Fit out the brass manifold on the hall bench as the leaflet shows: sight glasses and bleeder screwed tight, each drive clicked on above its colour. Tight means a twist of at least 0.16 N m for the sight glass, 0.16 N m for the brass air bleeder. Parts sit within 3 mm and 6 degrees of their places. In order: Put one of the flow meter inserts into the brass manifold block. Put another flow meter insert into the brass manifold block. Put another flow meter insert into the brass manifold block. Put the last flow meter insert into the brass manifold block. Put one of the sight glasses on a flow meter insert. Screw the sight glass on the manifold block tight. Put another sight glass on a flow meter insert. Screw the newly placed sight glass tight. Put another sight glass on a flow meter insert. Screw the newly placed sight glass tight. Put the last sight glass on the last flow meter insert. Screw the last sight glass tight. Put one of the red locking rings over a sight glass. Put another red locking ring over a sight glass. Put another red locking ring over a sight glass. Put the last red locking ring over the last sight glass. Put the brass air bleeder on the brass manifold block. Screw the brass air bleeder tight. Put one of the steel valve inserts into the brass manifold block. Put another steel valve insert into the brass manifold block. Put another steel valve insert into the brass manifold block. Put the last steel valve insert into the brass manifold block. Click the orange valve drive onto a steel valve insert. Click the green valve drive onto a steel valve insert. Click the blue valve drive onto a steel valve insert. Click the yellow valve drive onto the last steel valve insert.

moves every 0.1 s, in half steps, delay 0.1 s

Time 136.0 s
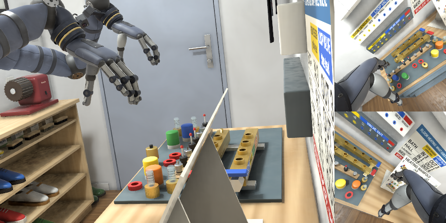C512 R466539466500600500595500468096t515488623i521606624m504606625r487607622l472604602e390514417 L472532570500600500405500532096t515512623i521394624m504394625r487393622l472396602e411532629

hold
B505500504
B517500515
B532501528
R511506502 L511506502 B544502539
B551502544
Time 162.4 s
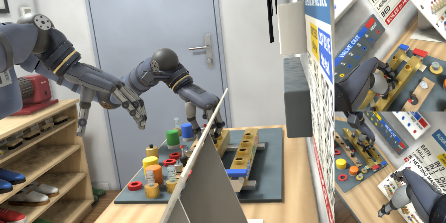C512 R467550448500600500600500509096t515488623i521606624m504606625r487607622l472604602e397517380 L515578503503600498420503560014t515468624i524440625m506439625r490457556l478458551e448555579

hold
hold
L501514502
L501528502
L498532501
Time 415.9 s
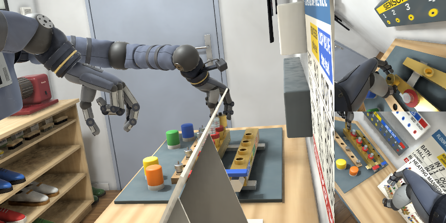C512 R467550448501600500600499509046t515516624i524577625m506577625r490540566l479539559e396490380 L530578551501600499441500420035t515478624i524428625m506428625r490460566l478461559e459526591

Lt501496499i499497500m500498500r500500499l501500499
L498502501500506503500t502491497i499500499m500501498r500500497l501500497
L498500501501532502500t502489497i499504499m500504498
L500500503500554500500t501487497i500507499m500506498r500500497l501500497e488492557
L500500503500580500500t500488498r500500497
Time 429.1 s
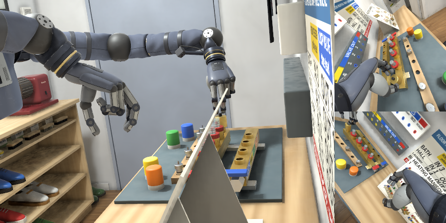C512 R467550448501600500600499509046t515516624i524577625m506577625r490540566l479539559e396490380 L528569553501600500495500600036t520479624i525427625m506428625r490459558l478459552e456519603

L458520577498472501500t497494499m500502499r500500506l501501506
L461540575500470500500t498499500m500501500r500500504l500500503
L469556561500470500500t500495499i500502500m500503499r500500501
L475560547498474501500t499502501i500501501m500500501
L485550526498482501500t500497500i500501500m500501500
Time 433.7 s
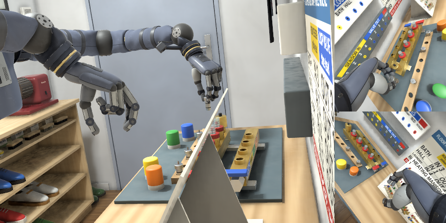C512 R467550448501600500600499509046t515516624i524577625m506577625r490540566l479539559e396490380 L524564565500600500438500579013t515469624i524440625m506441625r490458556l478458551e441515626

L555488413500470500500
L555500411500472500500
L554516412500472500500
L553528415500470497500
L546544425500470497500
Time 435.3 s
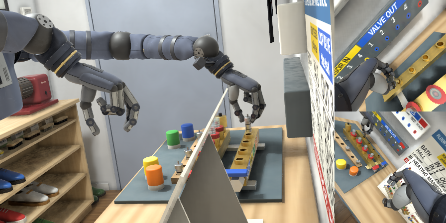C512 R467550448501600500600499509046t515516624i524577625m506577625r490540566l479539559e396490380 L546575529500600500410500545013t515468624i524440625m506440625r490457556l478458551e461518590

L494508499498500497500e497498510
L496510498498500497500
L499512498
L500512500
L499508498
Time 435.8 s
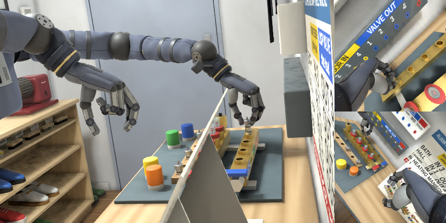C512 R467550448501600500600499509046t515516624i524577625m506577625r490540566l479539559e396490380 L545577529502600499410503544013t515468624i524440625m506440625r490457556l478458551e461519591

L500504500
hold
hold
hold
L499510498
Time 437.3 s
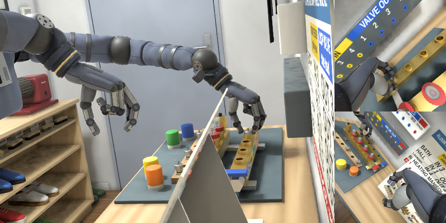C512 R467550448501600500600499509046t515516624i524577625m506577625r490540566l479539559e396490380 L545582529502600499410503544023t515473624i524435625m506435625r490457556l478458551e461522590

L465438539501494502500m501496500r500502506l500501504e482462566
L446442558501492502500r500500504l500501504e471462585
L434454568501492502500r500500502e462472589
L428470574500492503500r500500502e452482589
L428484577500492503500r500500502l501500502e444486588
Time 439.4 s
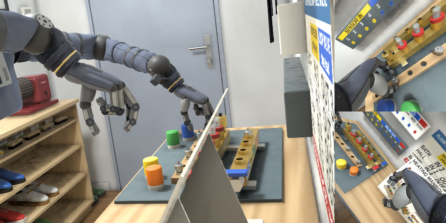C512 R467550448501600500600499509046t515516624i524577625m506577625r490540566l479539559e396490380 L513587563500600500404500528032t515477624i524430625m507430625r490460566l479461559e437519629

L500518500e504506495
hold
L500502500
hold
Lt500495500i500504500m500504500
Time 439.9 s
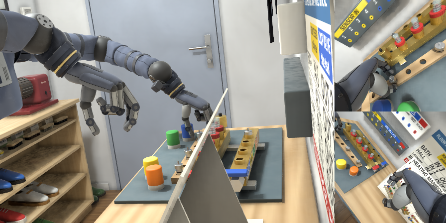C512 R467550448501600500600499509046t515516624i524577625m506577625r490540566l479539559e396490380 L513591563500600500404500528032t515477624i524430625m507430625r490460566l479461559e438520628

hold
Lt500495500i500504500m500505500
Lt500496500i500504500m500505500
Lt500496500i500504500m500505500
Lt500496500i500505500m500505500
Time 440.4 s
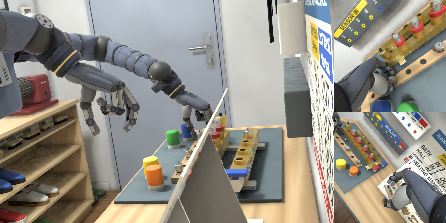C512 R467550448501600500600499509046t515516624i524577625m506577625r490540566l479539559e396490380 L513591563500600500404500528020t515471624i524435625m507436625r490460566l479461559e438520628

Lt500496500i500505500m500505500
Lt500501500i500503500m500499500
L500498500t500494498i499501499m500502499r500500499
Lt501487496i499503498m499504498r500500497l501499498
L500494500t501488497
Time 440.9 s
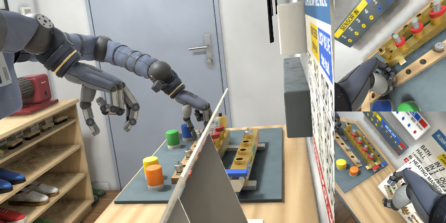C512 R467550448501600500600499509046t515516624i524577625m506577625r490540566l479539559e396490380 L513591563500600500404500528016t515470625i524439626m507439625r490460566l479461559e438520628

L500488500i499505499m500505498r500500497l501499497
L499486498t501491498r500500497
L499488498r500500497l500500498
L500486500r500500497l500500498
L502482499
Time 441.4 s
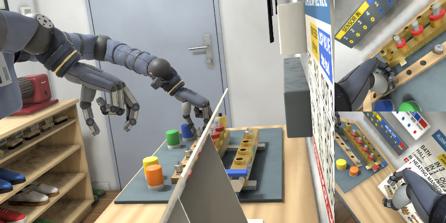C512 R467550448501600500600499509046t515516624i524577625m506577625r490540566l479539559e396490380 L513588563500600500404500528014t515468624i524439625m507439625r490460561l479460555e438519628

L502476499r500499497l500499498
L502468499
L502450493500502500500
L508424484498506501500r500499498l500499498
L519412468500508500500
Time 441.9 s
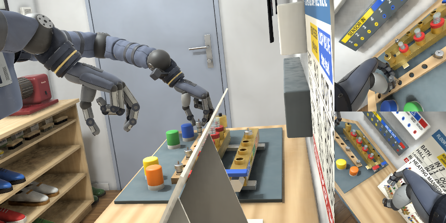C512 R467550448501600500600499509046t515516624i524577625m506577625r490540566l479539559e396490380 L514580562500600500404500529014t515468624i524439625m507439625r490459558l478459553e438516629

L529418448500506500500e541468464
L541438429501506502500t500489497i499506498r499498499e551470449
L549460413500508500500t501488496m499506497
L552482406500508500500t501486495i499507497m499507497
L549500405500506500500
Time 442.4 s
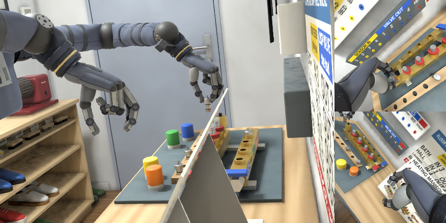C512 R467550448501600500600499509046t515516624i524577625m506577625r490540566l479539559e396490380 L523561546500600500407500536013t515468624i524439625m506439625r490457556l478458551e449509618

L547512407500506500500t501487496i498507498
L548522408499508498500
L548534414500508497500
L544546426500506497500e522518413
L533548450499504498500
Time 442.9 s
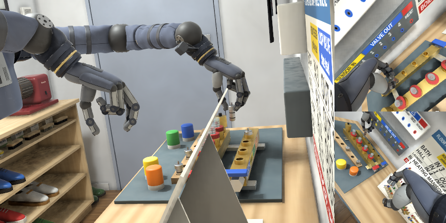C512 R467550448501600500600499509046t515516624i524577625m506577625r490540566l479539559e396490380 L536565520499600500409499542013t515467624i524439625m506440625r490457556l478458551e462513592

L517542480499502498500
L506530498
Lt500490497i499506498m500505498
Lt500492498i499505499m500504499
hold
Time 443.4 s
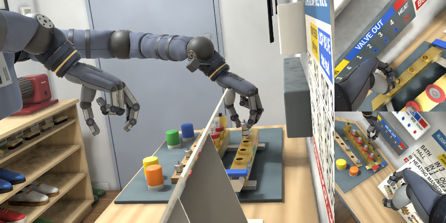C512 R467550448501600500600499509046t515516624i524577625m506577625r490540566l479539559e396490380 L541574514500600500410500544013t515467624i524439625m506440625r490457556l478458551e463517582

L499500498i499505498
hold
hold
hold
L500504500496500495500
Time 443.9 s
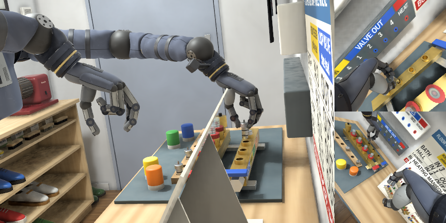C512 R467550448501600500600499509046t515516624i524577625m506577625r490540566l479539559e396490380 L541574513500600500410500544014t515468624i523439625m506440625r490457556l478458551e463517582

L497510500494500492500
L498512501
L500512500
L500514500
L499512498
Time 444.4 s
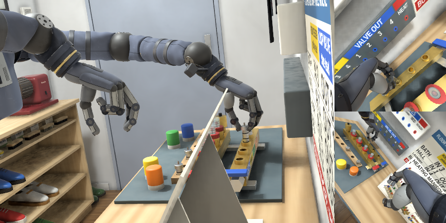C512 R467550448501600500600499509046t515516624i524577625m506577625r490540566l479539559e396490380 L541577514503600497410504544014t515468624i523439625m506440625r490457556l478458551e463519584

hold
hold
hold
hold
L500510500t499491497m500504498
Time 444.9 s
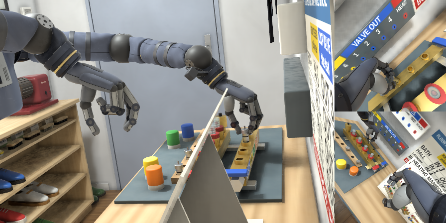C512 R467550448501600500600499509046t515516624i524577625m506577625r490540566l479539559e396490380 L541579513503600497410504544014t515468624i523439625m506440625r490457556l478458551e463520584

L499522498
L498528501
L500526503t500493498i500503499
L501516502t500498500i500501500m500501500
Lt500501500i500499500m500499500
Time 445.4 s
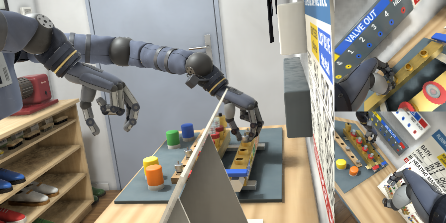C512 R467550448501600500600499509046t515516624i524577625m506577625r490540566l479539559e396490380 L541584513503600497410504544014t514468624i524439625m506440625r490457556l478458551e462523583

L500502500500498500500t500501500i500497500m500497501
L500500500t500502500i500496500m500496501
L500486500t500504500i500495500m500494501
L497468500500502500500t501506500i500494500m500492500r500502504l500502504
L481446504501510502500l500501503e499468528
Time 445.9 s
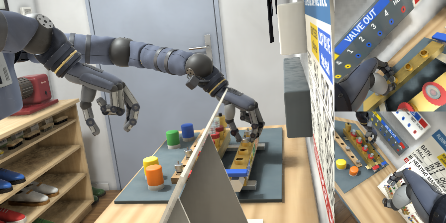C512 R467550448501600500600499509046t515516624i524577625m506577625r490540566l479539559e396490380 L541583513504600497410504543021t514472624i524435625m506436625r490457556l478458551e462523583

L461432512503516500500r500502506l501502506e496460548
L438438517501518502500l501501504e490464563
L419454519502520503500m501500500r500500504l500500503
L407472523502520503500i500499500r500500502l500500502
L403490524502520503500r500500502
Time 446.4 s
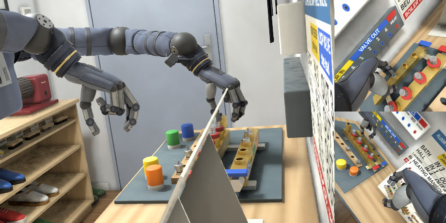C512 R467550448501600500600499509046t515516624i524577625m506577625r490540566l479539559e396490380 L525567517503600499418503557031t515476624i524430625m506430625r490459563l478461558e459514600

L407516523501520504500r500500502l501500501
L416540521501520504500l501500501
L438562517502518503500e477520535
L463574511501514502500e486524515
L482562503500508503500
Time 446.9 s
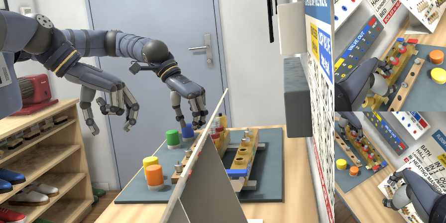C512 R467550448501600500600499509046t515516624i524577625m506577625r490540566l479539559e396490380 L505574522501600500428501570032t515476624i524430625m507430625r490459566l479461559e452517611

L494542499
L499520498
hold
hold
hold
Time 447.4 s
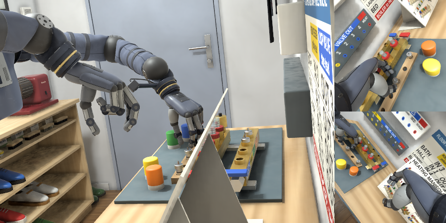C512 R467550448501600500600499509046t515516624i524577625m506577625r490540566l479539559e396490380 L503585523500600500431500572032t515476624i524430625m507430625r490459566l479461560e451521612

hold
L500510500
L500520500
L500526500
L500524500
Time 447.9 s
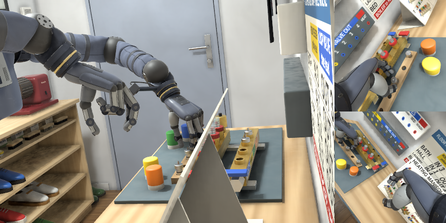C512 R467550448501600500600499509046t515516624i524577625m506577625r490540566l479539559e396490380 L503587523500600500431500572032t515476624i524430625m507430625r490459566l479461560e451522611

L500516500
L500508500
hold
hold
Lt500496500i500503500m500504500
Lt500495500m500505500
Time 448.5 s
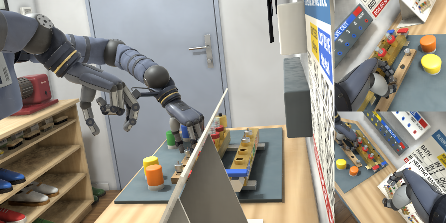C512 R467550448501600500600499509046t515516624i524577625m506577625r490540566l479539559e396490380 L503591523500600500431500572032t515476624i524430625m507430625r490459566l479461560e451524611

Lt500495500i500504500m500505500
Lt500496500i500504500m500505500
Lt500496500m500505500
Lt500496500i500504500m500505500
Lt500501500i500504500m500505500
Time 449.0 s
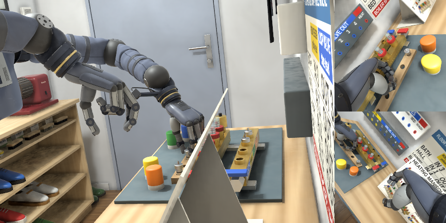C512 R467550448501600500600499509046t515516624i524577625m506577625r490540566l479539559e396490380 L503591523500600500431500572018t515470624i524435625m507437625r490459566l479461560e451524611

Lt500501500m500500499
Li500504500
L500498500i500504501
L500496500i500504500
L500492500t501494499i499500499m499502500
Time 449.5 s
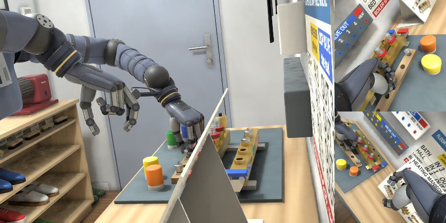C512 R467550448501600500600499509046t515516624i524577625m506577625r490540566l479539559e396490380 L503590523500600500431500572017t515471625i524440626m507438625r490459566l479461560e451524611

L500488500t501491498i499501499r500500497l500500498
L500486500m500502499
L500484500t500493498i500503499m500504498r500500497l501500497
L500482500t500493498i499504498m500505498r500500497
L500480500t500492498i499504498m500506498l501499498
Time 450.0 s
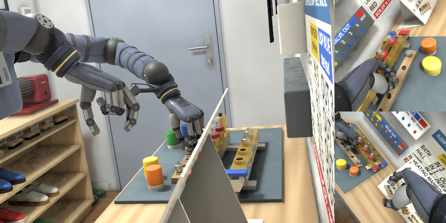C512 R467550448501600500600499509046t515516624i524577625m506577625r490540566l479539559e396490380 L503587523500600500431500572013t515468624i524440625m506438625r490459563l479461557e451523611

L500476500t500491498i499504499r500500497l500500498
L502466499l500500498
L508446494500498500500t500490497r500499497l500500498
L520428483500494500500m500506498l500499498e516462485
L541432464500492500500r500499498l500499498
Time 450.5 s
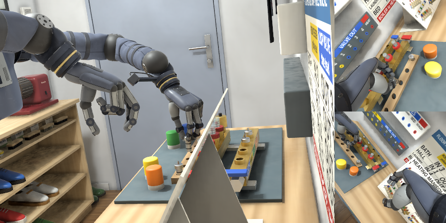C512 R467550448501600500600499509046t515516624i524577625m506577625r490540566l479539559e396490380 L504578522500600500430500572013t515468624i523441625m506439625r490459559l479460554e452519612

L561448451501492502500t500489496i499505498m499507497r500499498
L574466442501490502500t500488496i499506498m499508497l500499499
L580480440502490499500r500499499l500499499
L582496443500490497500
L580510447499490498500e522504406
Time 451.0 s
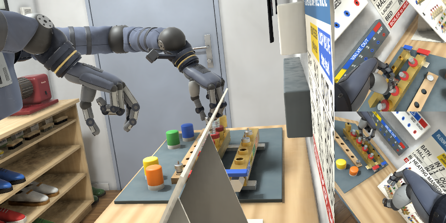C512 R467550448501600500600499509046t515516624i524577625m506577625r490540566l479539559e396490380 L520566509499600501425499566012t515467624i523442625m506439625r490458556l478459551e461513594

L568528454499492498500e515508411
L554538462500492497500e506516422
L531540479
L511530494
L500518503499498498500
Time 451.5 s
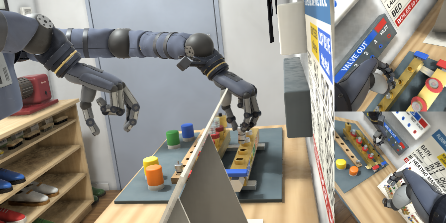C512 R467550448501600500600499509046t515516624i524577625m506577625r490540566l479539559e396490380 L537572497499600500420499560012t515467624i523442625m506439625r490457556l478458551e465516571

hold
hold
hold
Lt499488496m500508496
hold
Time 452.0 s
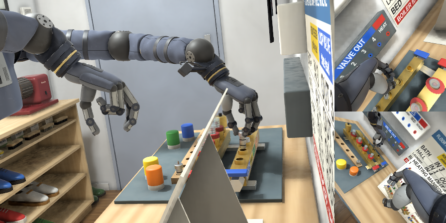C512 R467550448501600500600499509046t515516624i524577625m506577625r490540566l479539559e396490380 L537575497500600500420500559012t515467624i523442625m506439625r490457556l478458551e464518572

hold
L494502499503500490500
L491504494505500484500
L492510496504500489500
L496514498502500496500
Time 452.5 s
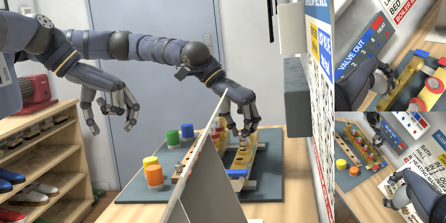C512 R467550448501600500600499509046t515516624i524577625m506577625r490540566l479539559e396490380 L536575497506600502420504559012t514468624i523442625m506440625r490457556l478458551e464518573

hold
L500504500
hold
hold
hold
